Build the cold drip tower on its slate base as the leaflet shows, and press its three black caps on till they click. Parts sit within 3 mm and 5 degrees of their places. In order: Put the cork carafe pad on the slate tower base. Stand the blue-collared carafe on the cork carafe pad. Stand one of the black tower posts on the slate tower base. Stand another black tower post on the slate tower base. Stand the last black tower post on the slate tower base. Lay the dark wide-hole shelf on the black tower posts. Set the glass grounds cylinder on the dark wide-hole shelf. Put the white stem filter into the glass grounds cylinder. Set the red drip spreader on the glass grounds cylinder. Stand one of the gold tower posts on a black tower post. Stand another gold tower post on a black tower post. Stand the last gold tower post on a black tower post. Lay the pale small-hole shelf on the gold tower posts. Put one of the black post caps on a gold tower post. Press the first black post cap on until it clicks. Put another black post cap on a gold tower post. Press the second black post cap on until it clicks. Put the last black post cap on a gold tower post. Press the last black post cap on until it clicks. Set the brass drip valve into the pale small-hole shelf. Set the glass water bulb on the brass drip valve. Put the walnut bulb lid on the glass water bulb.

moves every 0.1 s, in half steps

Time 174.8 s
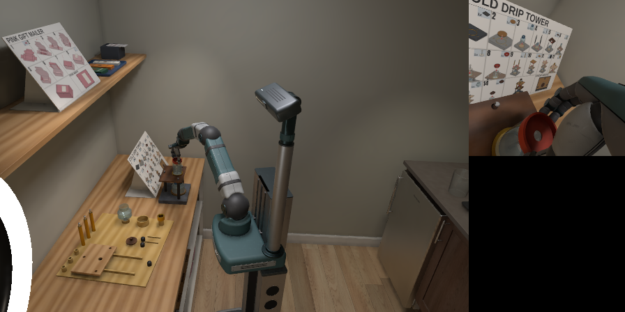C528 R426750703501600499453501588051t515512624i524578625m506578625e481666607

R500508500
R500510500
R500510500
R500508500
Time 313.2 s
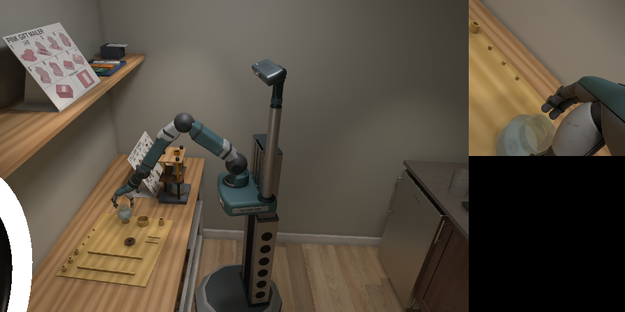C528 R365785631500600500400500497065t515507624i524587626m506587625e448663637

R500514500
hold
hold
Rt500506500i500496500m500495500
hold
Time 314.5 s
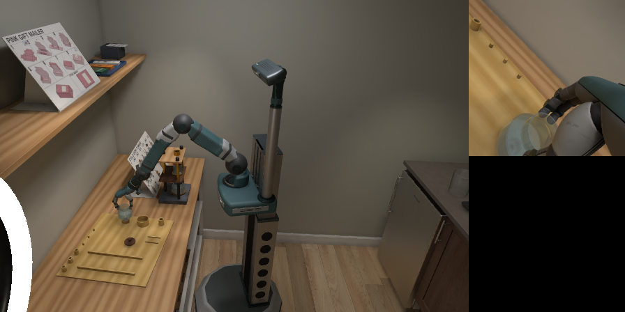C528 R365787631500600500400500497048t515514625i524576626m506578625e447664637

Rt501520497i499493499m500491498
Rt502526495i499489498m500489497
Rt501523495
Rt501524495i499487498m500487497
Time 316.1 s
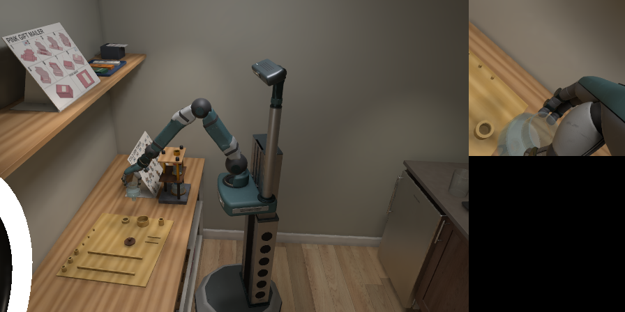C528 R377757644498600500400498507044t515517624i524575625m507576625e471644642

R548416561500514497500
R548416561502514499500
R548414561502514499500
R551416562502514499500
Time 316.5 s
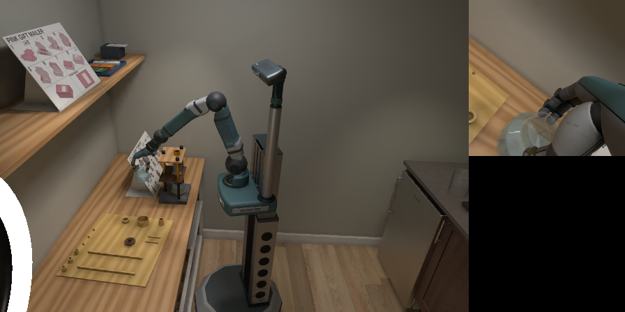C528 R388739657499600500402499518044t516517625i524575625m507576625e489636643

R550414563502516499500
R550414563500516500500
R548414561500516500500
R550416563500516497500
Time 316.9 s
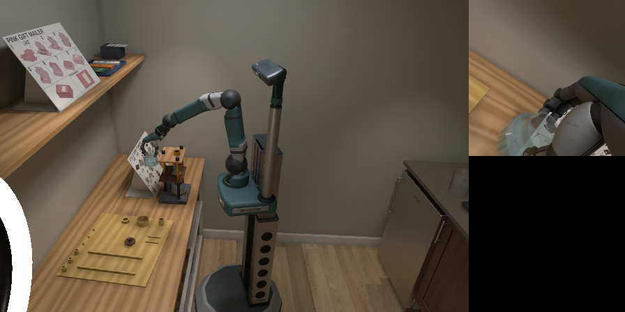C528 R398721669498600500404498529044t516517625i524575625m507576625e505632641

R552418566500518497500
R557428572500522500500
R563442578500524500500
R569464586502526499500
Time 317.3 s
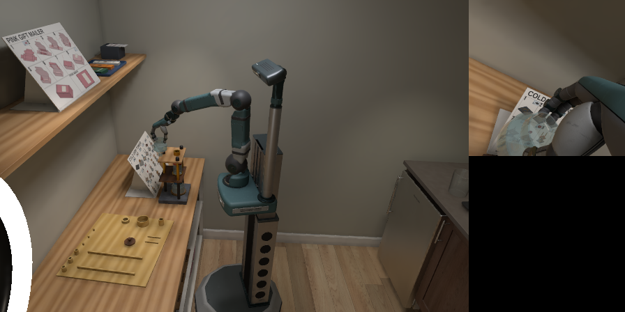C528 R408707680498600500409499541044t516517625i524575625m507576625e516632637

R572482589502528499500
R570494587502528499500
R564502579502524499500
R546516558502518499500t501524495
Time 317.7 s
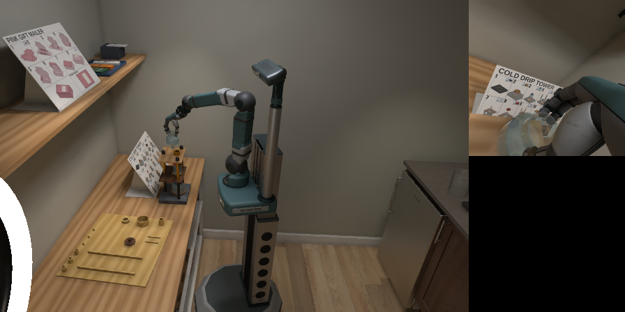C528 R423704697498600500418499558044t516517625i524575625m507576625e520632634

R525526534
R510520517500504497500
hold
hold
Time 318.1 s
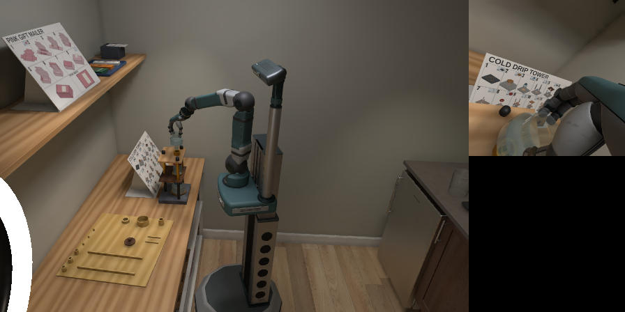C528 R427708703499600500422499563044t516517625i524575625m507576625e519632634

hold
R500500500
R497504502
R495508504500498497500
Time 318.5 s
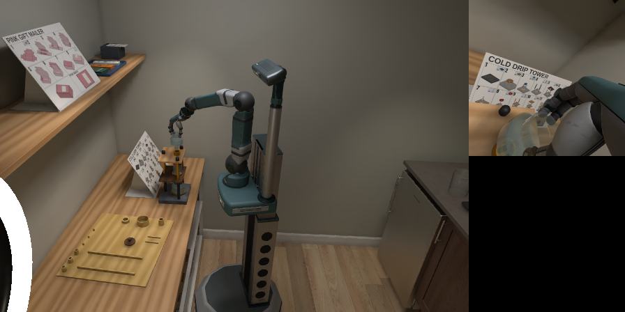C528 R427708703500600500422499562044t516517625i524575625m507576625e519632635

R497510502
R498510501
R500510500
R500510500
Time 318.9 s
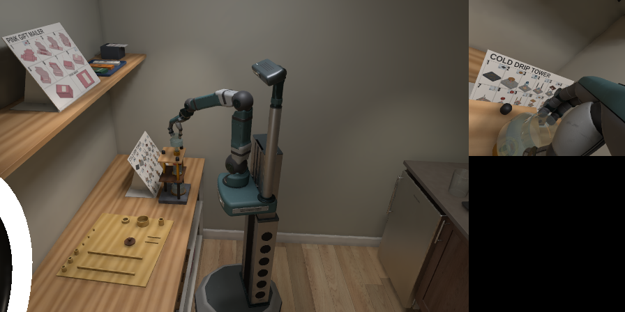C528 R427711703501600500421500562044t516517625i524575625m507576625e518632636

R500510500
R500508500
R500508500t500524495
R500510500
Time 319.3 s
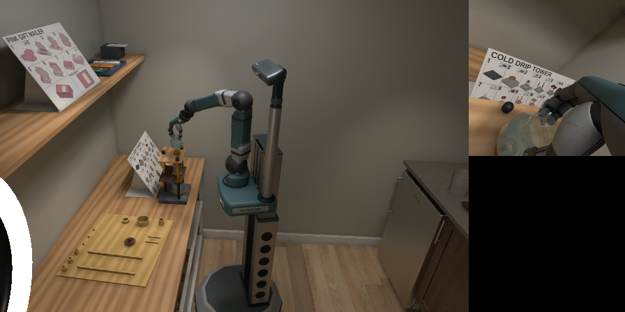C528 R427713703501600500421500562044t515517625i524575625m507576625e517632636

R500510500
R500508500
R500508500
R500510500
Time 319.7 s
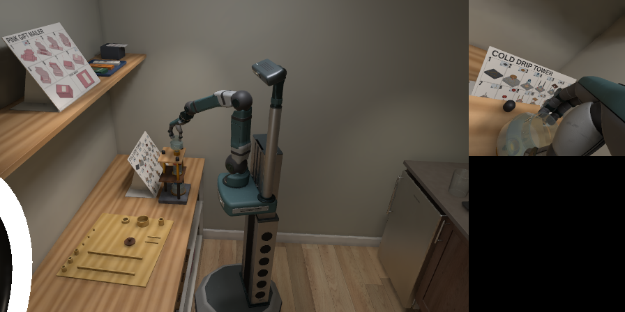C528 R427715703501600500421500562044t515517624i524575625m507576625e516632636

R500508500
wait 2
Rt501516497i499492499m500492498
Rt500504500i500498500m500498500
Rt500498500i500502500m500501500
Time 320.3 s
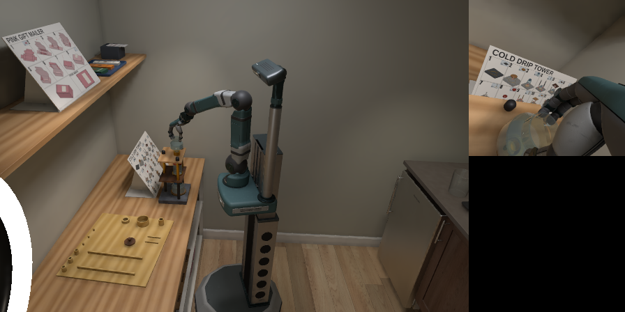C528 R427715703501600500421500562045t515516625i524576626m507576625e516632637

Rt500497500i500504500m500503500
Rt500494500i500507500m500506500
Rt500490500i500509500m500511500
Rt500493500m500507500
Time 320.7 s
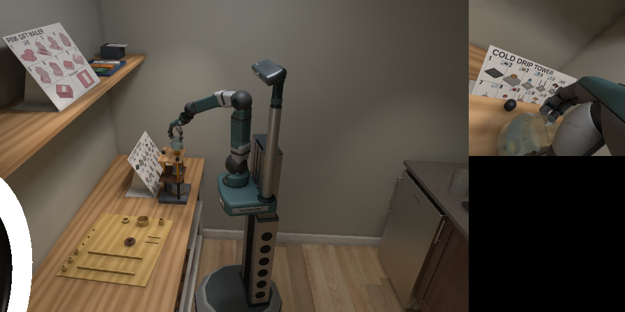C528 R427715703501600500421500562055t515511625i524581626m507581626e516632637

Rt500497500
Ri499501500
Rt501501500
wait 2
R500478500
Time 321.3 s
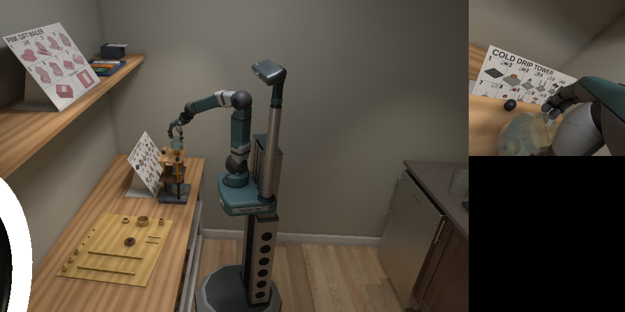C528 R427715703501600500421500562065t515507625i524587626m507587626e516632637

R498456494t500505500i500495500m500494500
R490450467500492500500t500511500i500489500m500488500
R478460437500484500500t500511500i500489500m500488500
R468482414500476500500t500510500i500489500
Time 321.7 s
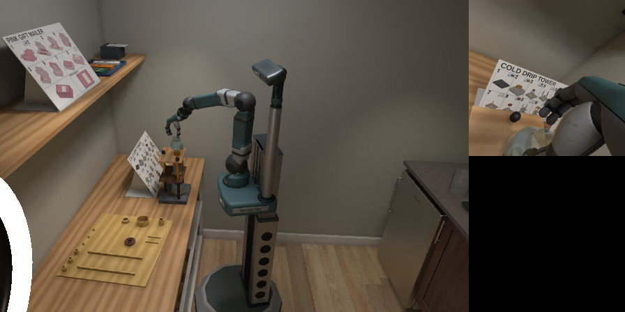C528 R425707697500600500418500557046t515516625i524577626m507576626e520632634

R463502400500472500500t500503500i500494500m500494500
R462532399498472501500t500503500i500496500
R464556405498474501500t500500499m500499500
R464570409498476501500t500507499i500496499m500496499
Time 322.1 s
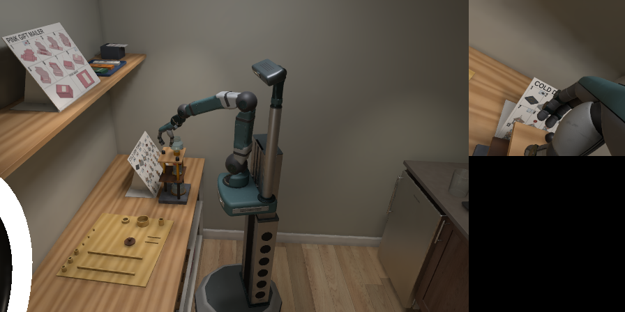C528 R417714676500600501407500538035t515521624i523570626m507571626e522632635

R466572408498476501500t500503500i501500500m500499500
R467574410500476500500t500506499i500497499m500497499
R467574410500476500500t500499500i500502500m500501500
R467574410498476501500
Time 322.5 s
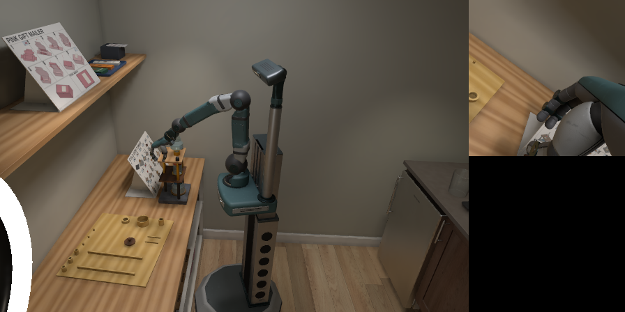C528 R410729658500600501402500521030t516525624i524569625m507569625e515632638

R467574410498476501500
R467574410498476501500
R469576408498478501500
R470576410498478501500
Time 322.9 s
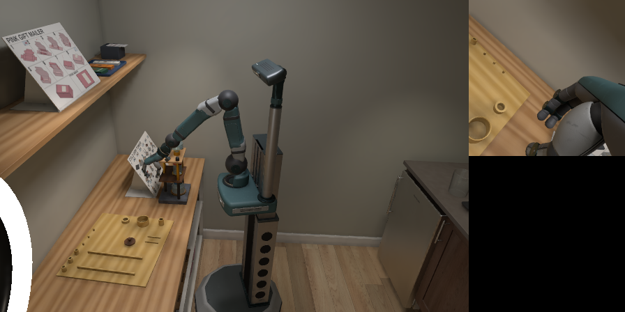C528 R403744640500600501400500504032t515523624i524571625m507570625e500633640

R470574410500478500500
R470574410498480501500
R469576408498480501500
R470576410498480501500
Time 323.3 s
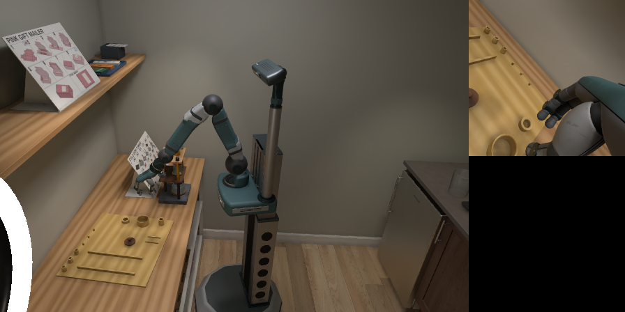C528 R397758625500600500400500491032t515523624i524571625m507570625e482638636

R470574413498482501500
R471576412498482501500
R472578413498482501500
R472580416498484501500
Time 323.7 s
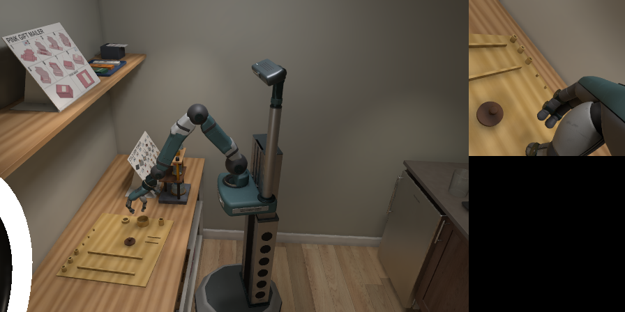C528 R390775605500600500403500476032t515523624i524571625m507570625e466647628

R473580420498486501500
R475578426498488501500
R479574436500488500500
R488562457
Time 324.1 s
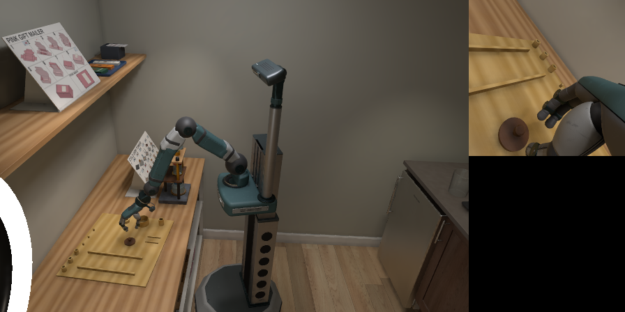C528 R385791591500600500405500468032t515523624i524571625m507570625e453660619

R494546479
R498524491498500501500
hold
R502500499
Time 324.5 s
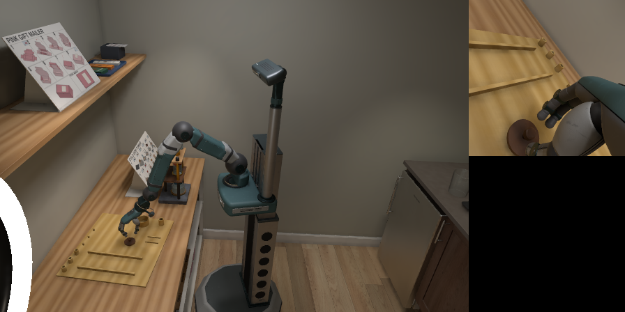C528 R384796590500600500405500467032t515523624i524571625m507570625e450665616

hold
R500502500
R495516496
R491532494500498500500
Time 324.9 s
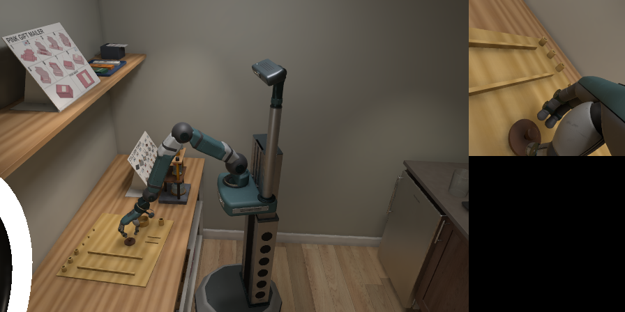C528 R384798589500600500405500467032t515523624i524571625m507570625e449666616

R491536494
R496532498
R498520501
hold
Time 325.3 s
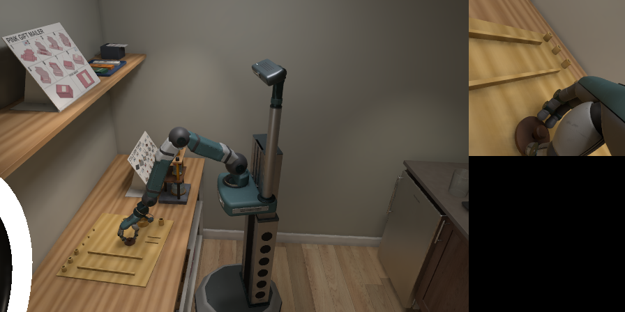C528 R383804589500600500406500467032t515523624i524571625m507570625e446672615

hold
Rt500504500i500496500m500495500
hold
Rt500504500i500496500m500495500
